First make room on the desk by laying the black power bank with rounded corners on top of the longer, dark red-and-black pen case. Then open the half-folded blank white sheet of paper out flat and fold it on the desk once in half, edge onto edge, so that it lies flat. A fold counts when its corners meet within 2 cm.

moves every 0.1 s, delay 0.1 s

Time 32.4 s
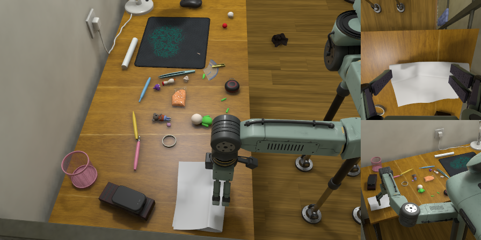C553 R513707354500600500486500401120e603646351

R503538505e501516497
R501526502
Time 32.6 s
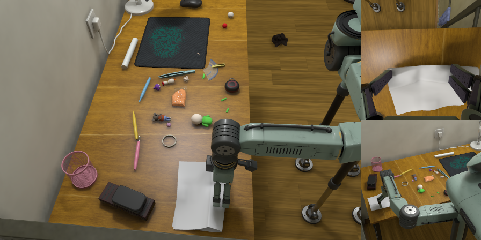C553 R514717356500600500486500401120e604651350

R500511500
R500502499
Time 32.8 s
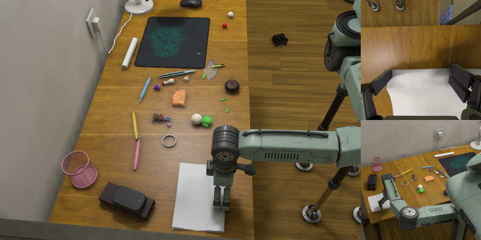C553 R514721356500600500486500401120e604652350

R500486498
R500468495
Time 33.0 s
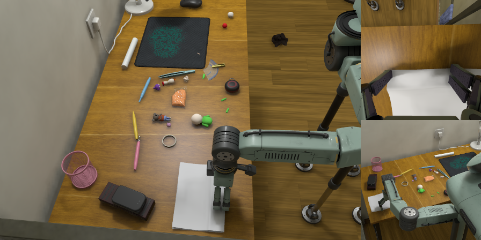C553 R514721356500600500486500401120e604652350

R499467479e501487502
R498480465e499491502
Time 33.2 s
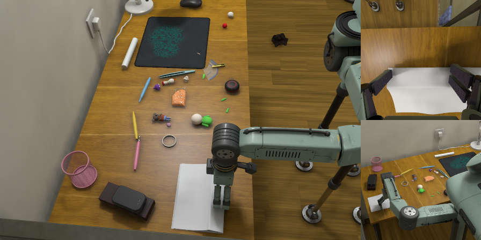C553 R514715355500600500486500401120e604650350

R498494472e498498501
R499498490
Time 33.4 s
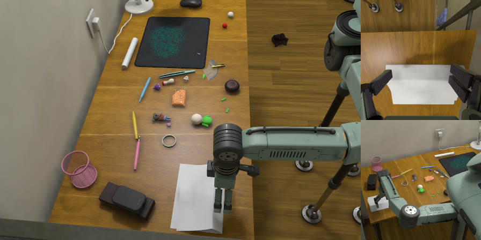C553 R513710348500600500486500401120e604648351

R500499499
hold
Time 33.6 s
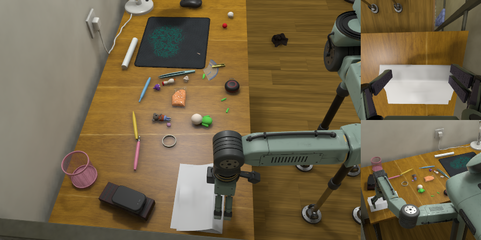C553 R513710345500600501486501401120e603648351

hold
hold
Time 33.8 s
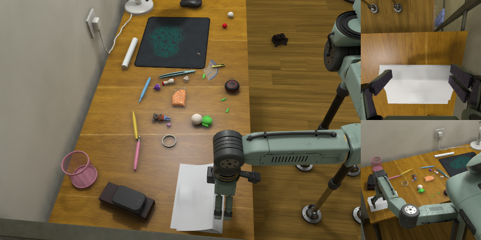C553 R513710345500600500486500401120e604648351

R495516492
R490531485
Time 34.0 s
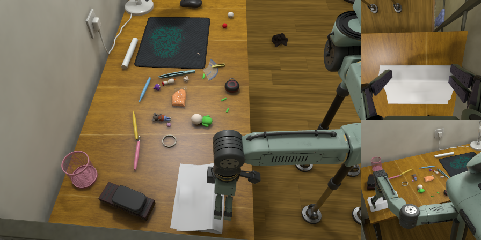C553 R513712344500600500486500401120e603649351

R492533489
R497523496e497510499
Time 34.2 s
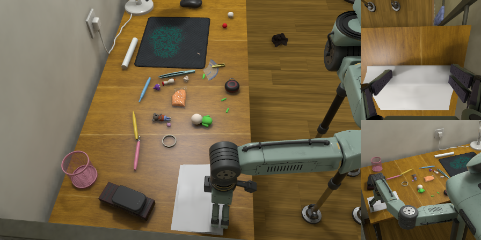C553 R511718341500600500486500401120e601652350

R500512500e500501500
R500502500e501499500
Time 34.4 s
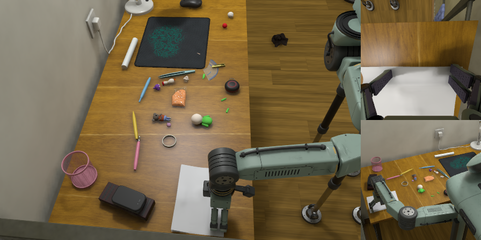C553 R511721341500600500486500401120e600655350

R500488500e501493501
R498473500
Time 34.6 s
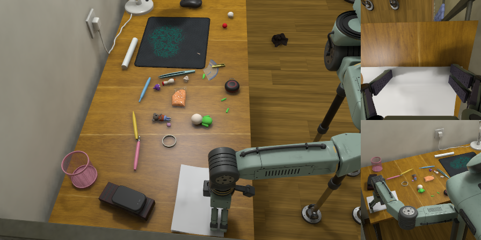C553 R510720341500600500486500401120e600653350

R487475502
R477491504
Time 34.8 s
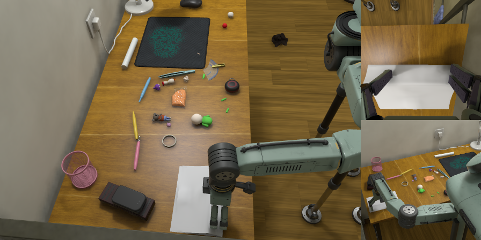C553 R510714341500600500486500401120e600651351

R481511504
R492521502
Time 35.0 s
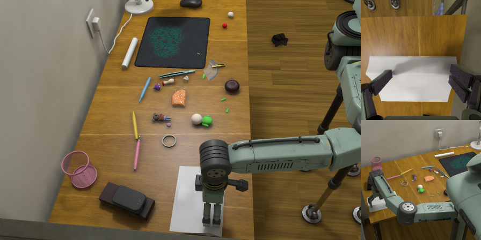C553 R504714342500600500486500401120e595651352

R499521500e499508499
R500517500
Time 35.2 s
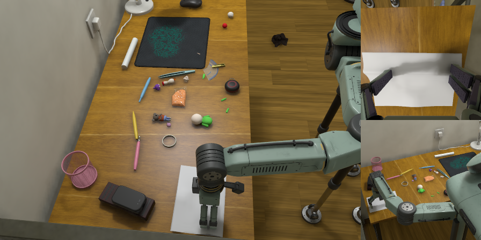C553 R504719342500600500486500401120e593654352

R500509500
R501502500
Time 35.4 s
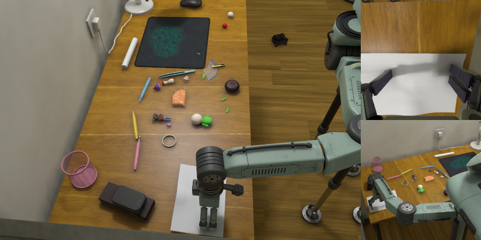C553 R504721342500600500486500401120e593654352

R501488500
R501473504
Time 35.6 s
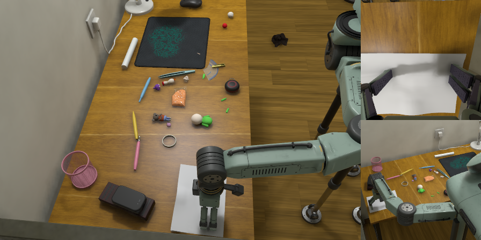C553 R504720342500600500486500401120e594654352

R504474526e507484501
R508492547e508488500
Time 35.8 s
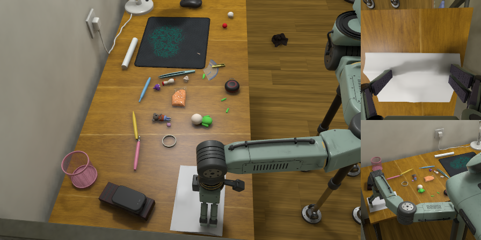C553 R504714344500600500486500401120e594652352

R506511538e505499499
R503522514e501509498
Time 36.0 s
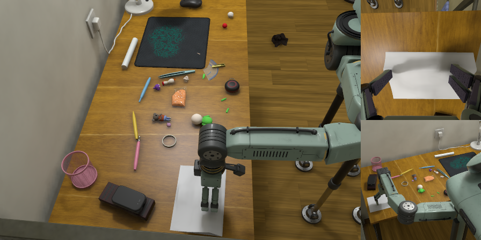C553 R506715355500600499486499401120e596650352

R500523501e500512498
R500517500e498508499
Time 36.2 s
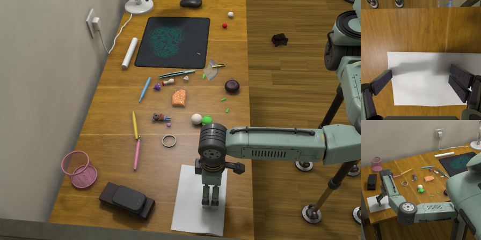C553 R506719356500600500486500401120e596651352

R500509500
hold
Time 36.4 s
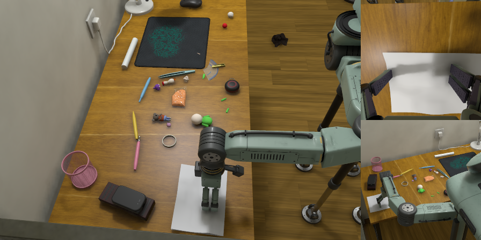C553 R506721356500600500486500401120e596653351

R500505500
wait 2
R500481500
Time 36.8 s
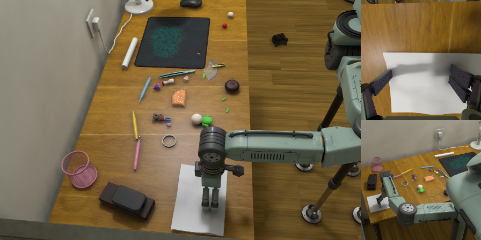C553 R506721356500600500486500401120e596653351

R502457502
R507444511e506470505
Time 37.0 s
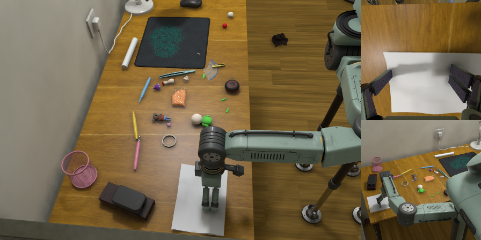C553 R506719356500600500486500401120e596652352

R512448521e510470505
R517455532e513473505
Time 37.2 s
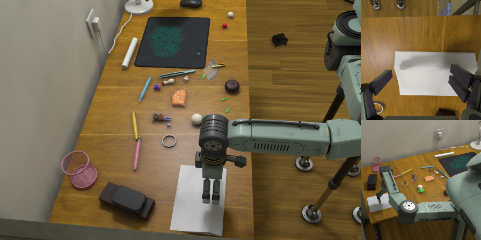C553 R507704359500600500486500401120e598643353

R521463538e514478504
R524466542e514478505
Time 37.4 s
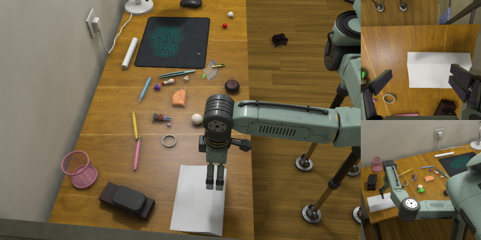C553 R510697364499600500486500401120e600640354

R523470541e513479506
R514482526
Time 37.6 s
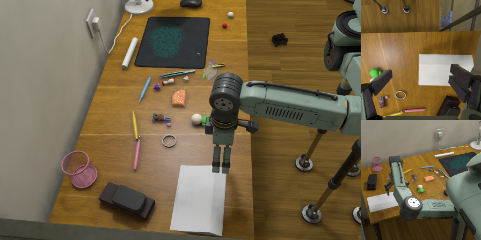C553 R516688375499600499486499401120e605633355

R505494509
hold
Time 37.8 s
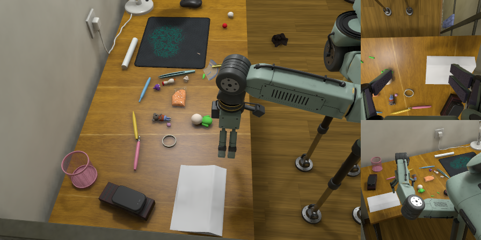C553 R518685379499600499486499401120e605632356

hold
R500500500
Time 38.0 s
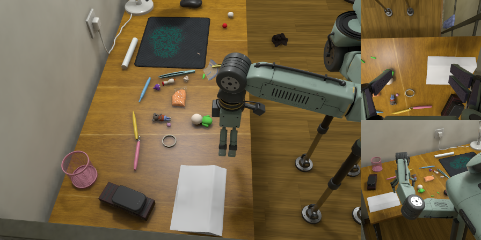C553 R518685380500600500486500401120e605632356

hold
hold
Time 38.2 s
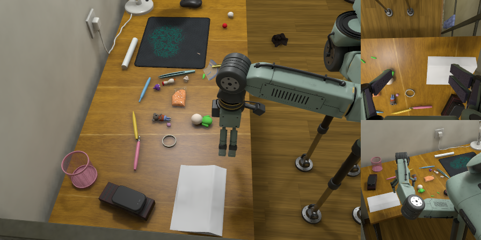C553 R518685380500600500486500401120e605632356

hold
hold
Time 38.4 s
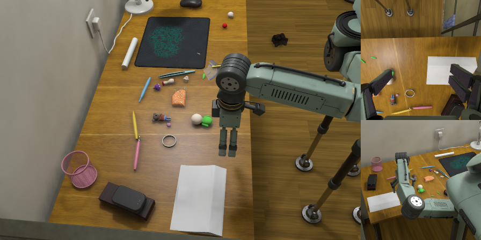C553 R518685380500600500486500401120e605632356

hold
hold
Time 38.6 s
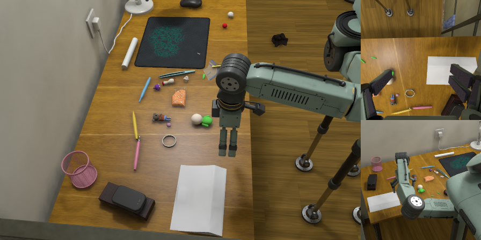C553 R518685380500600500486500401120e605632356

hold
hold
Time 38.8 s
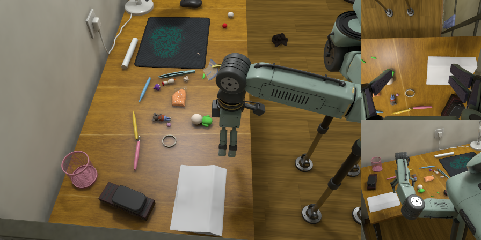C553 R518685380500600500486500401120e605632356

done
